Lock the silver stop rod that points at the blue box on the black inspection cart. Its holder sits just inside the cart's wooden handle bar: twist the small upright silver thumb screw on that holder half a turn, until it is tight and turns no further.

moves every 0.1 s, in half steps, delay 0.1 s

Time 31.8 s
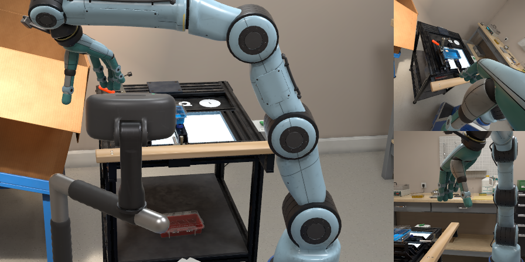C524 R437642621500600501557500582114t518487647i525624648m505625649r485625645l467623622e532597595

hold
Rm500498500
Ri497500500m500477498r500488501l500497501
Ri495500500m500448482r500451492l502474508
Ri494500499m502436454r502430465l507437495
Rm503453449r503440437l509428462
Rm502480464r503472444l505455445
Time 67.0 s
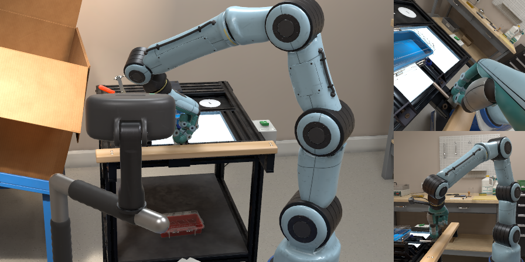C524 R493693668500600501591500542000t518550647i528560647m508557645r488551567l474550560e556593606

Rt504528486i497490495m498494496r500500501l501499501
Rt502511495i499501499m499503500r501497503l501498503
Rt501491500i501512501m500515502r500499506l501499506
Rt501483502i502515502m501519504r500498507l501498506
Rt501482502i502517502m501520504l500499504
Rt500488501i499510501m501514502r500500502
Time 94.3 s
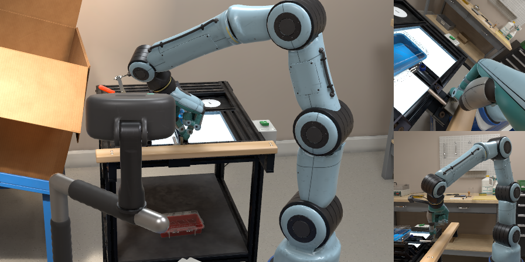C524 R496692670500600501594500535000t533559642i521557646m508554575r488551567l474550561e557592606

R498500499
Rt489499500i501493498m500500502r500500502l500500502
R501500498500500500500t493513493i505475490m500500497r500500497l500501498
Rt495525486i507464482m500500496l501500497
Rt495525486i507466482m500500496r500500496l501501497
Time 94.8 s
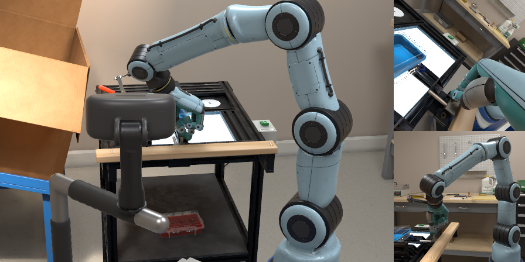C524 R496692670500600501594500533000t528556645i519564649m508552586r489548576l474547569e556592607

Rt495524486m500500496r500500497l501501497
Rt495523486i506469483m500500496r500500497l501501497
R500496500t498520487i506472484l500500498
R498484499t495505495i502487493m500500501r500500501l501499501
R498474499t491480502i498512501m500500503r499500504l499500503
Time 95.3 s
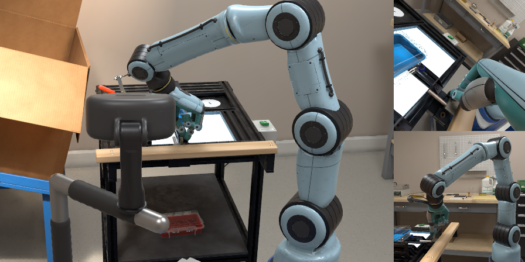C524 R496692670500600501594500533000t530556643i520561648m508552580r489548572l475548565e557592606

R498472499t490467503i496527503r499500505l500500504
R498476499t491469504i496526504m500500503r500500505
R496486499t494477502m499500503r500500503l500500502
R492492499t498494501l500499501
R488496498t499500501m500500503l500499501
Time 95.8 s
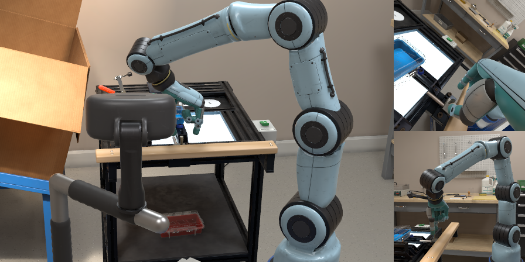C524 R496687670500600501594500533029t519523647i516588651m508552585r488548578l474548570e558592606

R486498497t500503501
Rm500500502l501500501
hold
Rt499501500
Rt499501500
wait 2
Rt501509501i504500501
Ri504493500
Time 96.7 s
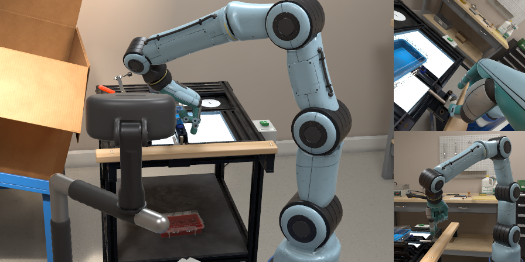C524 R494687670500600501594500533027t518526648i516589651m508551588r488548579l475547571e556592606

Ri504493500
Ri504495500
Ri504497499
hold
Ri502498499
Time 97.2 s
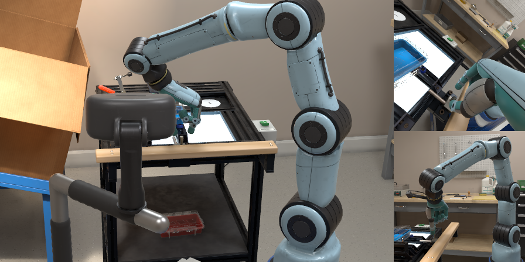C524 R494687670500600501594500533015t519534649i523582652m507552588r488548579l475547571e556592606

Ri501497499
Ri500497499
Ri500497499
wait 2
R500500500500494500500
R500500500500488500500
R501500498500480500500
